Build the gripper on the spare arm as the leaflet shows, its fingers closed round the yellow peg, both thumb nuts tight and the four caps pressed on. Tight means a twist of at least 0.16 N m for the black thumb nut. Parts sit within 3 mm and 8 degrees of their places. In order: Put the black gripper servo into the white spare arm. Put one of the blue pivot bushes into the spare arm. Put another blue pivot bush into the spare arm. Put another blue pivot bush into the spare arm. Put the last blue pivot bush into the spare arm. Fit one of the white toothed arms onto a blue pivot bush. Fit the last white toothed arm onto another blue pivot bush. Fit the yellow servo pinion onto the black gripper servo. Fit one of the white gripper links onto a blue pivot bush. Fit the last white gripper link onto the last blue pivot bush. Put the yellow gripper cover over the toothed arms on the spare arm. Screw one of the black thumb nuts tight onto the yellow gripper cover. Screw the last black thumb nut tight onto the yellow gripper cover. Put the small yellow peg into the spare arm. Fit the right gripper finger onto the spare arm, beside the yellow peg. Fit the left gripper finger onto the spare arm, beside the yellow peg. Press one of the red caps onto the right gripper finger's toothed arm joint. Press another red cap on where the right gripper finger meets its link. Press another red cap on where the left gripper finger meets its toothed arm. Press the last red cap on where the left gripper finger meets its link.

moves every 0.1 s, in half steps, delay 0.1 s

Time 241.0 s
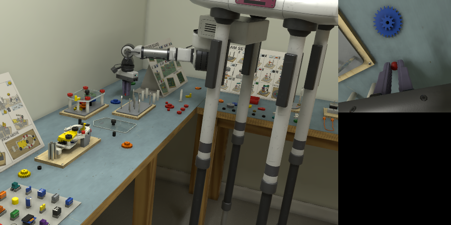C519 R451652745500600500417500556013e541594737

R485428395
R482444380
R483458376
R482466374
R483472368
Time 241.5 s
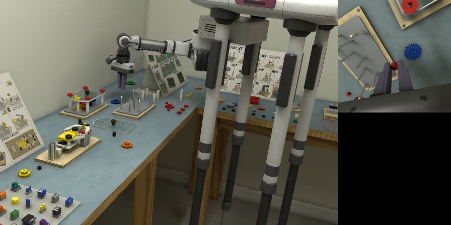C519 R447638716500600501417500556013e535588737

R481476365e434500492
R480480363
R480484363
R480486363
R480490361
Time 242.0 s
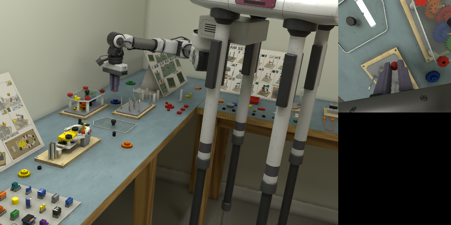C519 R443633682500600500417500556013e515587733

R480492361
R482496361e394500451
R482498363e392500440
R480500363e392502430
R480502363
